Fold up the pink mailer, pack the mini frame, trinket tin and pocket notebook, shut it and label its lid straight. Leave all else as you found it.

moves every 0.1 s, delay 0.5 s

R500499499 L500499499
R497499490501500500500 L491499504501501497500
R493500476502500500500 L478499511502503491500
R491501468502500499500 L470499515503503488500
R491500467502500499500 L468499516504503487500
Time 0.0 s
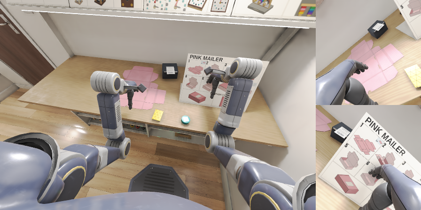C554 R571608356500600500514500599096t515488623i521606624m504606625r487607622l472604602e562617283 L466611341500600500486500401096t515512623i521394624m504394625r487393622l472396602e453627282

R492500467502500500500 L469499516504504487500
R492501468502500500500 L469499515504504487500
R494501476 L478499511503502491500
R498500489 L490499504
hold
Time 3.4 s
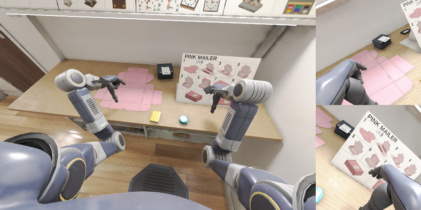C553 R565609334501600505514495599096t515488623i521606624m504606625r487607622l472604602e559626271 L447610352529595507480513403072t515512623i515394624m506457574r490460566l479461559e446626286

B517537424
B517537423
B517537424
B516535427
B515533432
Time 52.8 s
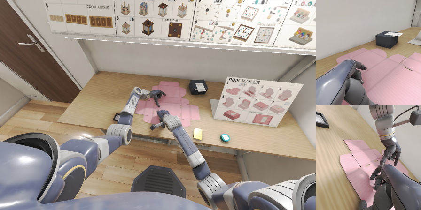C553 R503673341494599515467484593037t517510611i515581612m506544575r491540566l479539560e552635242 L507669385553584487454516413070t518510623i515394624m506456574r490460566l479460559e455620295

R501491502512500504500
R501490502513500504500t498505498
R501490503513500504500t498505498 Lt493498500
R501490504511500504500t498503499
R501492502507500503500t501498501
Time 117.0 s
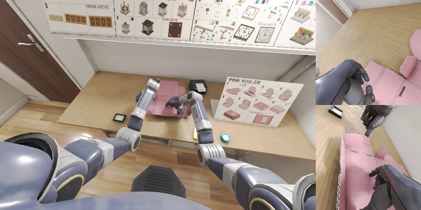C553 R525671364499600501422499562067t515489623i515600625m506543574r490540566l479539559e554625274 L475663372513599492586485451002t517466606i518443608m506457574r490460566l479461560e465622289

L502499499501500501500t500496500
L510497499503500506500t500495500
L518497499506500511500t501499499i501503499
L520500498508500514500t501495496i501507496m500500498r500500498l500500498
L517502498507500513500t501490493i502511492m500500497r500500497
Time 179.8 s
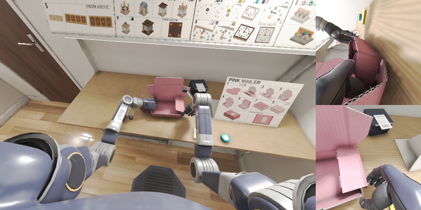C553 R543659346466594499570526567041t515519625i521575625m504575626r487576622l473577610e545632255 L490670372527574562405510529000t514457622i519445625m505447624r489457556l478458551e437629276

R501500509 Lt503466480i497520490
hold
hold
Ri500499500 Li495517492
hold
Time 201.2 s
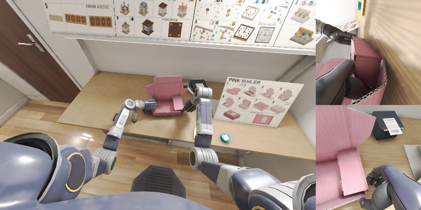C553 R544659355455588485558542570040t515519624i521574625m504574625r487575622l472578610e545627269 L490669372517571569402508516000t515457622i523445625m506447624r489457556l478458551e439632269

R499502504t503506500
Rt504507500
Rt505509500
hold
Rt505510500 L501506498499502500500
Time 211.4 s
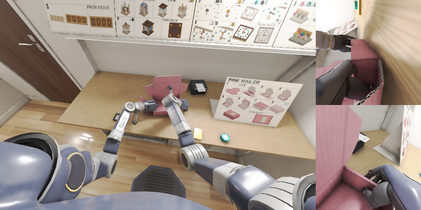C553 R541668370498595532598495519002t522542621i527560625m504558623r488556621l473558610e536624273 L490669373516564575401506516000t516458623i524445625m506448624r489457556l478458551e441633267

R501501503t500499500 Lt502484493i500513495
R501481502499500501500t500499500i501502500m500502500r500502500l500503500 Lt503486495i501511496m502508496
R500462501500500501500i501501500m500501500l500501500 Lt501487495i498509496m499505497
R494458500500500504500t499490501i500508500m500508501r500512500l500508500 Lt501488496i498508497
R489466498498500508500t497490502i498505500m500506501r500510500l500510500 Lt501489496m499504497
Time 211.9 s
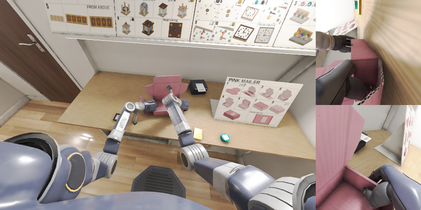C553 R541668370495595530598498522005t521540621i524562626m504560623r487557622l473558610e536624272 L490670372516565575402506516000t515458623i521445626m504447624r489457556l478458551e441633267

R483480498498499511500t496483503i497512500m500513501r500515500l501512500 Lt501490497m500504498
R481493498498499512500t496484502i498511500m500513501r500512500l500513500 Li499507497m500504498
R488505498498500508500t497487501i499509500r500510500l500512499 Lt501491497
R496512499i499504500 Lm500504498
R500515500i499501500 Li499507498
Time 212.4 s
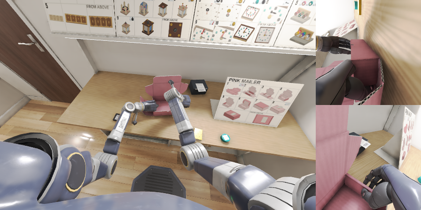C553 R538652370488595529597505522021t520531622i524568625m504566624r487567622l473567610e534622274 L490669372517564575402506516000t516459623i523445626m506447624r489457556l478458551e441633266

R501515500 Lt500494498i499505499m500503499
R501515500r500505501 Lt500498499i500502499m500501499
Rm500502501r499507502 Lt500501500i500499500m500499500
Rm500503501r499508502 Lt500502500i500498500m500498500
R500514499m500504502r499509502 Lt500503500i500497500m500497500
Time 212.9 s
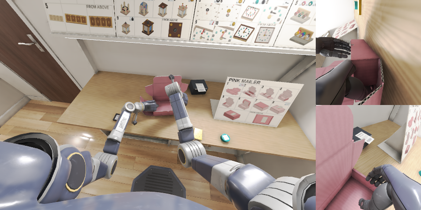C553 R532653370478594527596517522049t516515624i522580625m504579625r488577621l473582609e533621275 L490669372516564575402506516000t516459623i523444625m506447625r489457556l478458551e441633266

Rr499510502 Li500497500m500497500
Rm500505502r499511503
Rr498512503
Rm500505502r498512503 Lt501503500i500496500m500495500r500500501l500500501
Rr498513502 Lt500508500i500493499m500492500r500500503l501502503
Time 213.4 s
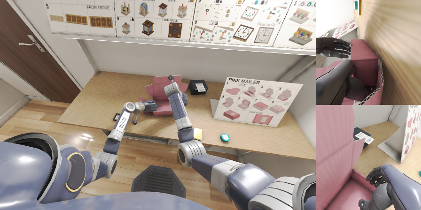C553 R533653370479594527596515522049t516514624i521580625m504577624r488575620l473583609e533621276 L490670372517565575402506516003t515462623i523443626m506445625r489457556l478458551e441633267

Rr498513502 Lt500509501r500501503l501503504
Rm500504501r498514502 Li500497500m500496501r500502506l500501504
Rr497514502 L500503499r500501504l500500503
Rm500504501r497515502 L500488498m500499500r500500504l500500503
R503513500m500504501r497515502 L500469497r500500502
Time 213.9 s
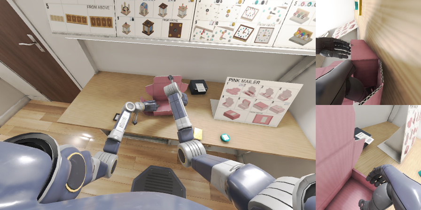C553 R532653370480594527596515522050t516514624i521580625m504579625r488577621l473583609e533621276 L490670372517565574402506516011t515465623i523438626m506440625r490457557l478458552e441633267

R503507499r497515502 L500454496r500500502l501500502
R502498498500498503500t500501500m500501500r499506501l500499500 L501450493500497499500t500503500i500497500m500497500r500500502
R504476497502492500500t499500500i500499500m500496499r501495499 L498457490496486494500l501500501
R505465494501485497500t499503500i500497500m500495499r502502499l499496500 L494468488491475488500t500504500i500496500m500496500r500501501
R505472495500477495500i500497500m500494499r501496499 L492478489488470485500t500503500i500496500m500496500
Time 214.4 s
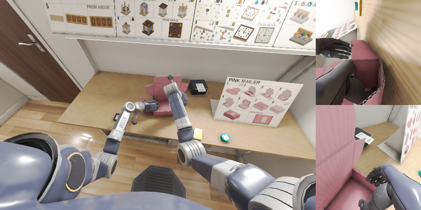C553 R532653370480594527597514522051t516514624i521580625m504581626r487580621l473583609e533621276 L490666371517564575402506517024t515473624i523434626m506434625r490459563l478460557e441633266

R506483498499471493500t500504500m500499500r501487499l500495500 L491484491488469485500t500503500m500496500
R508491500498469492500t500502500i500497500m500497500r500498500 L491488494488468485500t500504500i500496500m500496500
R508493501498468492500i500498500m500499500r500496500l500496500 L492489494487468485500t500504500m500497500
R507494500498468492500t501505499i500496499m500497499r500491500l500496500 L491488493487468485500t500505500i500495500m500495500
R506494499499469492500t500504500i500495500m500495500r500491500l500495500 L490488493488468485500i500497500m500497500
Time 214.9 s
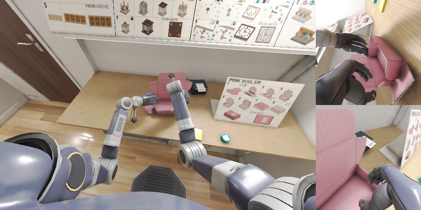C554 R533644368478595522592513538047t515516624i521578625m504579625r487589622l472580609e535622273 L487644366506570571402518490032t515477624i523430626m507430625r490460566l479460559e443634257

R504495498499469492500t500503500r500495500 L489489495487468485500t500505500i500495500m500495500
R502497498500468492500t500503500i500496500m500496500r500494500l500497500 L489489496487468484500i500497500m500497500
R499500499501468492500t500503500i500496500m500495500 L488491497487468484500t500506500i500494500m500494500
R498501498501468493500t500503500i500496500m500495500r500495500l500498500 L487494497486469484500t500503500i500497500m500497500
R495502498502468493500t500503500m500496500 L486496498486470483500t500507500i500494500m500494500
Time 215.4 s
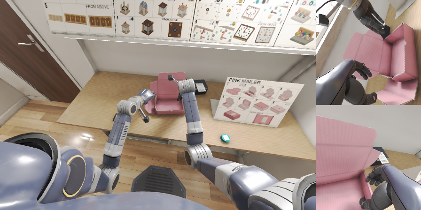C554 R537639367484598506555504583038t515521624i521573625m504575625r487575622l473573609e542625272 L481638361490586550435532432044t515483624i523424626m507423625r490460566l479460559e445635254

R493504498503468493500t499500500i500499500m499500500 L485498499486470482500t500504500i500497500m500497500e500494528
R491507498504468494500t500505499i500497499m500499499 L485501500485471481500t500507500i500493500m500493500e499493527
R489508498504468495500t500502500i500499500m500499500 L485503502485472481500t501503500i500497500m500497500
R488509497504468495500t500502500i500499500 L485506503485472480500t501507500i500492500m500493500
R487509498505468495500t500505499i500497500m500498500 L484509503486473479500t500504500i500496500m500496500
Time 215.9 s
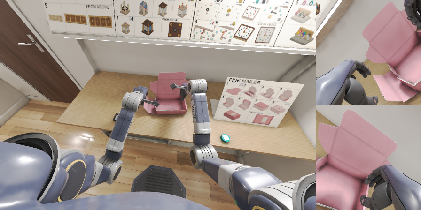C554 R538639366497600501498499600027t515525624i521567625m504567625r487567622l473569609e547625272 L475634359497598522496521402057t515489624i524417626m507417625r490460566l479460559e446633266

R487511498505468495500t500501500i500499500m500500501 L483511503486474478500t500508500i500492500m500492500
R488514497505469495500t500499500i500502500 L482513503486474478500t500504500i500497500m500496500
R488520497505469495500t500497501m500501500 L483514503486474478500t500508500i500493500m500492500
R489526498505471496500e500496507 L483513503486474478500t500505500i500496500m500495500
R492535498503481497500 L483513503486474478500t500507499i500493499m500492500
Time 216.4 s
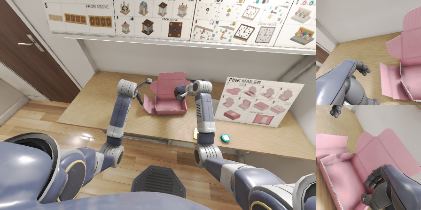C554 R532643366505599509440496580022t515528624i521565625m504566625r487566622l473569609e551625273 L468636359529596500550485415075t515498624i524408626m507408625r490460566l479460559e446630277

R496539498501492499500 L484513503487476480500
R499526498 L490508501492485488500
L497502499498495496500
Lt500501500
hold
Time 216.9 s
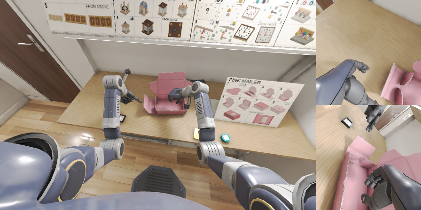C554 R526654366505598521406497534023t515528624i521566625m504566625r487566622l473569609e552623275 L460642361567574501567440457095t515508624i524398626m507398625r490460566l479460559e447628281

hold
hold
R501499499
hold
hold
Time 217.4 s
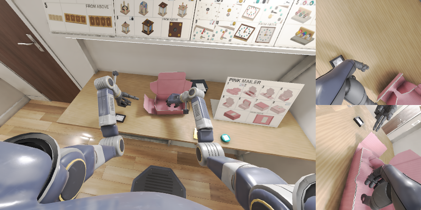C554 R525663365505597522405498531023t515528624i521566625m504566625r487566622l473569609e552624274 L456645362577563508563426476096t515512623i524396625m507394625r490460566l479460559e447628282

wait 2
Li499498499m499500500r500501505l500501501
Li498498499m498500500r500499525l501503513
Li498498499r498473550l499491538
Lm498500500r497446548l495459546
Lr498438525l492433525
Lr500466506l492447502
Lr500484498l499478495
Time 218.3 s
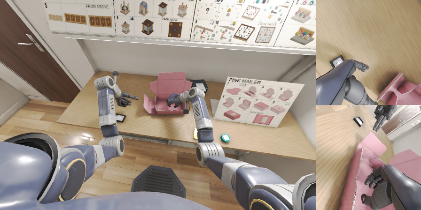C554 R525663365505597522405498531023t515528624i521566625m504566625r487566622l473569609e552624274 L456645362577563508563426475096t515512623i523397625m506394625r490461570l479461561e447628282

Lr500493498l501495498
R504502500 L509499500501498509500l501497499
R510506501500502500500 L524500501502496524500
R515509502500504500500 L535501502504495534500
R517510501500504500500 L538502502505494538500
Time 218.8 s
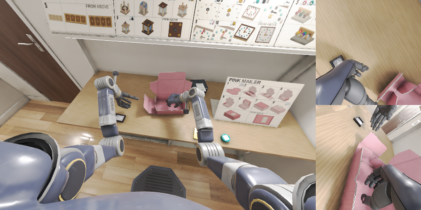C554 R525663365505597522405498531023t515528624i521566625m504566625r487566622l473569609e552624274 L456645362577563508563426475096t515512623i521398625m504394625r487400623l471399604e447628282

R514510500 L533509502505494533500
R507510500501501500500 L524521502504496524500
R501510499 L514532501503498514500
R499510499 L505538500501499506500
R500509499 L507531501
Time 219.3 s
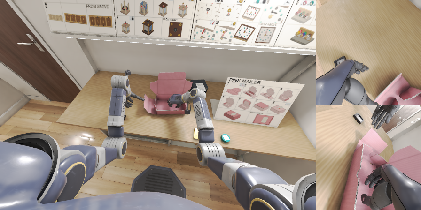C554 R530666366506598521406498534023t515528624i521566625m504566625r487566622l473569609e554624274 L466646364547587515587457478096t515512623i521398625m504394625r487393621l472396602e453627282

Rt500501500 L518517506
R500509499499500500500i500501501 L526506507
L529501502
Rt500502500 L516494500
Rt501508499i500499500m500498500 L492484503i500496499
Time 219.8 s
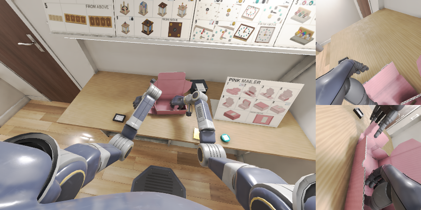C553 R533670368506597523407498536023t515527624i521565625m504566625r487566622l473569609e554625274 L474662365515597521598488482096t515512623i521398625m504394625r487393621l472396602e457627283

Rt501513497i500496499m500497499 L477471504500501498500t500499500i500497499m500501500r500501500l500501501
Rt501513497i500495499m500497499 L476458501499501495500
Rt501505499i500497500m500499500 L476461500497503487500t500493501i500507501m500505500r500506500l500503502e486499504
Rt499491502i500504501m500502501 L473476500495506475500t500493501e481502500
R503508497i500506502 L471490501494508467500t500486501i500513500m500512500r500512500l501509504
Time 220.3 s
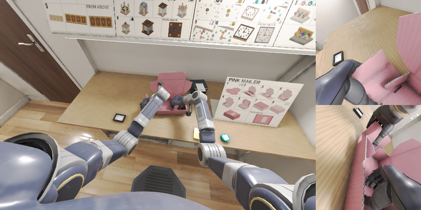C553 R532670368506597522407497536023t515527624i521565625m504566625r487566622l473569609e554624275 L484662367516597521598488481096t515512623i521398625m504394625r487393621l472396602e460624287

Ri500506502 L472499502495509464500t500489500i500511500m500512500r500513500l501509504
Rt500494502i500506502m500501500 L477509502496508469500t500489500i500510500m500512500r500512500l500508503
Rt500494501 L485521502497505479500t500488500i500512500m500512500r500512500l500509502
Ri500506502 L493522502499502489500t500488500i500511500m500512500r500512500l500514502
Rt501493501i500507502 L498511500500501496500t500495500i500504500m500510500r500505500l500508501
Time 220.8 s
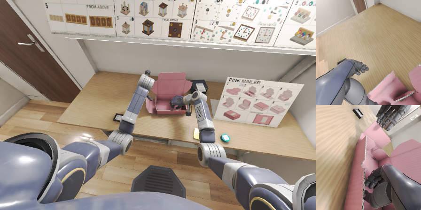C553 R532671368505597523407497536014t515534623i521562624m504564625r487566622l473569609e554625274 L471646368544589514589460477088t515504624i521403626m504399625r487400621l472399604e453625287

Lt500497500i500504500r500505500l500505500
Ri501508502 Lt500501500i500502500m500500499l500503500
Lt500489498i500508499m500502499
Rt501495502i501508502 L505509501499500497500t500497500i500503500
Ri500509502 L513523501498499492500t501485498i500508499m500506500
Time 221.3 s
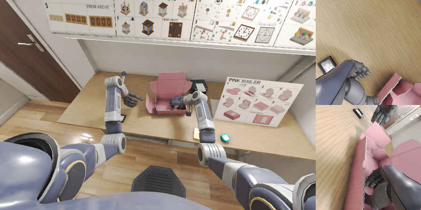C553 R533670368505597523407497536020t514529624i521563625m504566625r487566622l473569609e554624274 L464652368578563503561426471048t515484625i521422626m504421626r487421621l472419609e448626285

L521527501498499490500t500504501i500497501m500500501
L528519500499500493500i500496500
Rt501494501 L530509500500500496500
Ri500508501 L528503500m500499500
L524498500i500499500
